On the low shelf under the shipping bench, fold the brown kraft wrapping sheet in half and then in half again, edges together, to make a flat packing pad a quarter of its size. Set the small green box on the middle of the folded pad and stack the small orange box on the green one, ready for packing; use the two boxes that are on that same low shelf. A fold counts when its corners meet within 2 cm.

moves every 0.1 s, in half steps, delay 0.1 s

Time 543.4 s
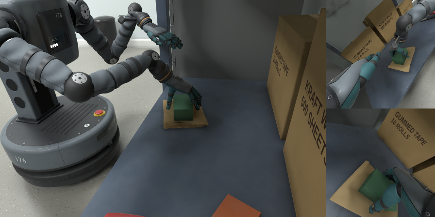C531 R510606429500600500600500503092t515493624i521600626m504600625r487600622l473597606e439558378 L491570481516598486426521564030t555396574i527356597m504346602r482355597l460378585e428578516

hold
R499498501
R499496501t500497500i500503500m500502500r500503500l499505498
R500478500t500494499i500506499m500506500r500507500l499506497
R499458499l499506497
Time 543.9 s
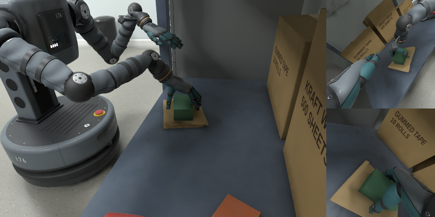C531 R510605429500600500600500503095t515492624i521602625m504601625r487602622l473599605e439557378 L491570481516598486426521564030t555396574i527356597m504346602r482355597l460378585e428578516

R499442499l499505497
R499432496
R500426480
R504426460499504499500l500502499e508464470
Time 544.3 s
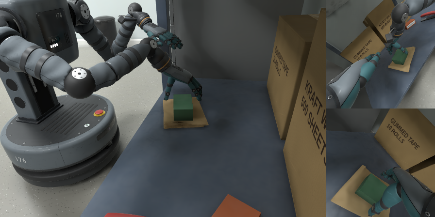C531 R510594429500600500600500503096t515488623i521605625m504606625r487607622l472603603e441554377 L491570481516598486426521564030t555396574i527356597m504346602r482355597l460378585e428578516

R506446434499512496500e498472458
R507468412497518494500
R508478401497520494500
R509480400499518493500
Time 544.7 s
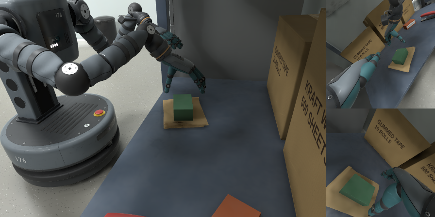C531 R512582413503600499600497493096t515488623i521605625m504606625r487607622l472605602e439548365 L491570481516598486426521564030t555396574i527356597m504346602r482355597l460378585e428578516

R509482400497518494500
R509482400497518494500
R509480400497518494500
R509482400497518494500
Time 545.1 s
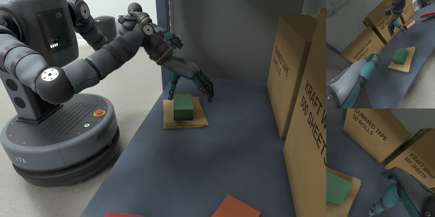C531 R514578393507600497598492481096t515488623i521605625m504606625r487607622l472605602e435547358 L491570481516598486426521564030t555396574i527356597m504346602r482355597l460378585e428578516

R508480398499518493500e478484463
R508482398499518493500e478482466
R509482400497518494500
R508480401497518494500
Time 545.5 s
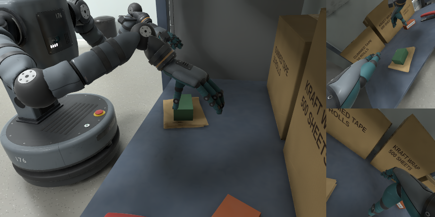C531 R516574370511599494594488467096t515488623i521605625m504606625r487607622l472605602e430544349 L491570481516598486426521564030t555396574i527356597m504346602r482355597l460378585e428578516

R506480400497518494500
R509480400497518494500
R509482400497518494500
R508482401496518493500
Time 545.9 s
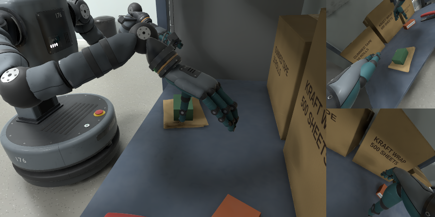C531 R519570348514599491588484455096t515488623i521605625m504606625r487607622l472605602e427541345 L491570481516598486426521564030t555396574i527356597m504346602r482355597l460378585e428578516

R509482403496516493500
R509482408499516493500
R507484418499516493500
R507486429497514494500
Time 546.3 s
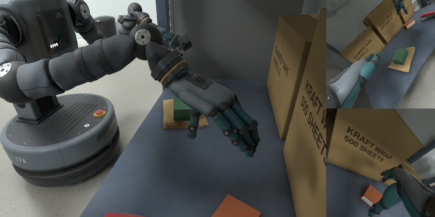C531 R521566326517598488581479445096t515488623i521605625m504606625r487607622l472605602e427538344 L491570481516598486426521564030t555396574i527356597m504346602r482355597l460378585e428578516

R505488442497510497500
R502490456497508497500
R502494476
R499498493499502499500
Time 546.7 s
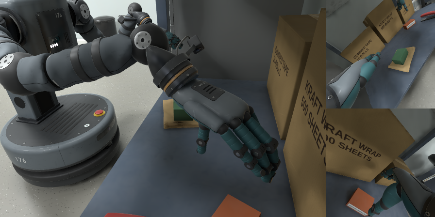C531 R523564312518597485575476438096t515488623i521605625m504606625r487607622l472605602e430534346 L491570481516598486426521564030t555396574i527356597m504346602r482355597l460378585e428578516

hold
R497500500
hold
R499508501e501504499 L500508500e503510500
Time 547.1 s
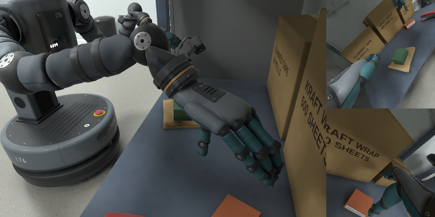C531 R523564312519597484574476438096t515488623i521605625m504606625r487607622l472605602e430534346 L491570481516598486426521564030t555396574i527356597m504346602r482355597l460378585e428578516

R499522501e501518499 L500522500e503524500
R500536500e501534501 L499536499e500538500
R500546500e501544501 L497548500e494544497
R499548501e501546501 L499550501e492546497
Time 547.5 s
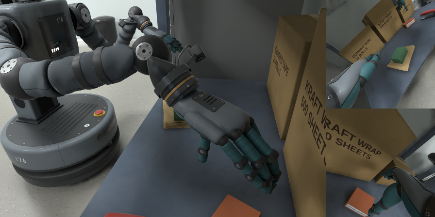C531 R523570312519597484574476438096t515488623i521605625m504606625r487607622l472605602e430541345 L491576481516598486426521564030t555396574i527356597m504346602r482355597l460378585e427586516

R497544500e501544501 L500544500e496542499
R497538500e501540501 L500540500e500540500
R499538501e501540501 L499538501e501540499
R499536501e503540503 L499536501e503540500
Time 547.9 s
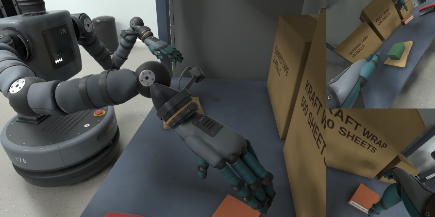C531 R523580312519597484574476438096t515488623i521605625m504606625r487607622l472605602e429550345 L491586481516598486426521564030t555396574i527356597m504346602r482355597l460378585e427595515

R499538501e503540503 L500536500e501540501
R499536501e501538501 L500534500e504538501
R500524500e504532501 L500524500e510532504
L499510499e508516503
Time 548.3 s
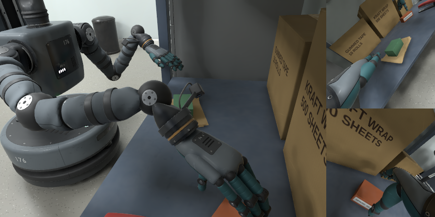C531 R523588312519597484574476438096t515488623i521605625m504606625r487607622l472605602e430558345 L491594481516598486426521564030t555396574i527356597m504346602r482355597l460378585e428603516

hold
hold
hold
hold
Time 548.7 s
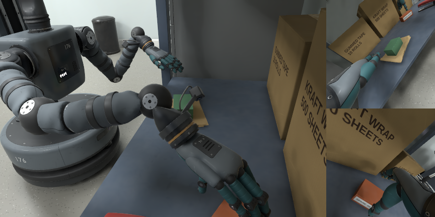C531 R523588312519597484574476438096t515488623i521605625m504606625r487607622l472605602e430558345 L491595481516598486426521564030t555396574i527356597m504346602r482355597l460378585e428603516

R503526494501502501500 L499500501
R507552487501504501500
R506562489501504501500
R504558493
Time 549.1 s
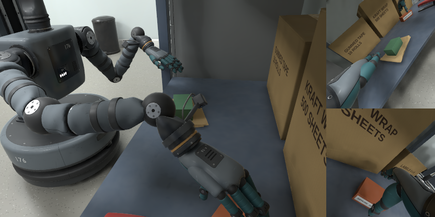C531 R524596310517597485573477436096t515488623i521605625m504606625r487607622l472605602e432561349 L490595481516598486426521564030t555396574i527356597m504346602r482355597l460378585e428603516

R503548497
R500536500
R499520501
R497506500
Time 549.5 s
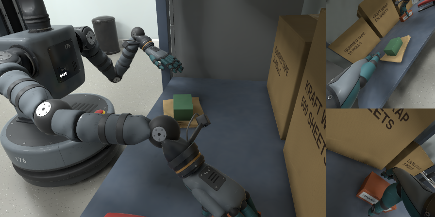C531 R524606309517597485573477436096t515488623i521605625m504606625r487607622l472605602e434563351 L490595481516598486426521564030t555396574i527356597m504346602r482355597l460378585e428603516

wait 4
R499498501
hold
hold
R499498501t500507502i500497501m500497500r500497500l500498501
Rt500513502i500492501m500492500r500491500l500494503
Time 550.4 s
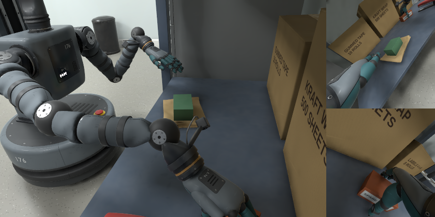C531 R524606309517597485573477436096t515488623i521605625m504606625r487607622l472605602e433563351 L490595481516598486426521564030t555396574i527356597m504346602r482355597l460378585e428603516

Rt500516501i500488501m500488500r500488500l500492504
Rm500488500r500489500
Rt499509499i500508498m500488500r500489500l500496502
Rt499496500m500488500r500489500l500493503
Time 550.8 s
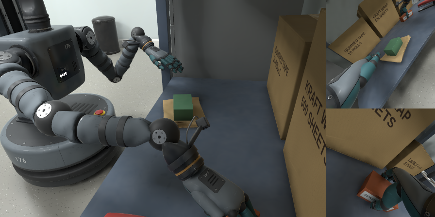C531 R524606310517597485573477436074t516504624i521592626m504593625r487594622l472597606e433563351 L490595481516598486426521564030t555396574i527356597m504346602r482355597l460378585e428603516

Rt500501500i500506499m500497500r500497500l500492503
Rt500514500i500489501m500501500l500496502
Rt501529498i500484502m500502500r500504500
Rt501530496i500484500m500494499r500497500
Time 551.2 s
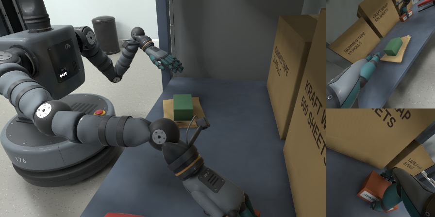C531 R524606309517597485573477436072t516506625i521596627m504589626r487590622l472591609e433563351 L490595481516598486426521564030t555396574i527356597m504346602r482355597l460378585e428603516

Rt500525497i500489500m500490499r501495500l501497501
Rt500525496m500489498l501494502
Rr501494500
Rm501490499r500494500l501496501
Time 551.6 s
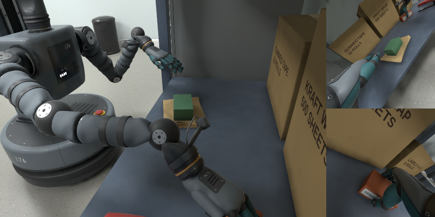C531 R524606309517597485573477436066t516509625i521591626m504589625r488589622l472591609e433563351 L490595481516598486426521564030t555396574i527356597m504346602r482355597l460378585e428603516

hold
R499496501
R496480504
R493458504t497526496r500495500
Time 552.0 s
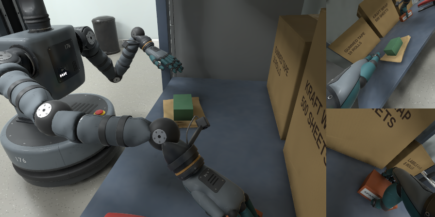C531 R524605310517597485573478436066t518508625i521590626m504588625r487588622l473589609e433563350 L490595481516598486426521564030t555396574i527356597m504346602r482355597l460378585e428603516

R491438505
R491428511
R490426529500498500500
R488432551500496500500t495527496m500492499l501500500e485482481
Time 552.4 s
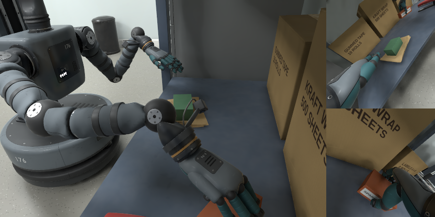C531 R523594311517597485573477436066t518508625i521590626m504588625r487587622l472588609e431560347 L490595481516598486426521564030t555396574i527356597m504346602r482355597l460378585e428603516

R487454576500488500500
R485480594501480501500
R487494604501478501500
R488496606501480501500
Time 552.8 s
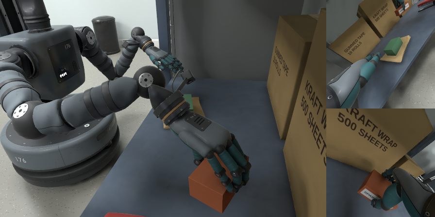C531 R520584330519597487580477444066t516508625i521590626m504588625r487588622l473590609e426561343 L490595481516598486426521564030t555396574i527356597m504346602r482355597l460378585e428603516

R489494607501482501500
R489494607500480500500
R489496607500480500500
R489496607501480501500e515504516
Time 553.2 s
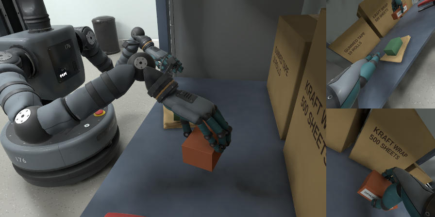C531 R518582350520597489586477455066t516508625i521590626m504588625r487588622l473590609e427563344 L490595481516598486426521564030t555396574i527356597m504346602r482355597l460378585e428603516

R488496606501480501500e521500519
R489494604503482500500t496526496i501494500r501495499l500498501e522504523
R489494604503482500500e526506530
R488494606500480500500e529502533
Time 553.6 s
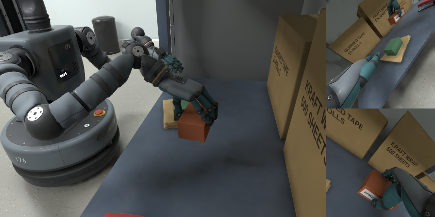C531 R515581376522597493592477469066t515508624i521589626m504588625r487588622l472590609e432564350 L490595481516598486426521564030t555396574i527356597m504346602r482355597l460378585e428603516

R489496604500480500500e530502537
R488494603500482500500e532498542
R488492603500482500500e532496544
R489492604500480500500e530496546
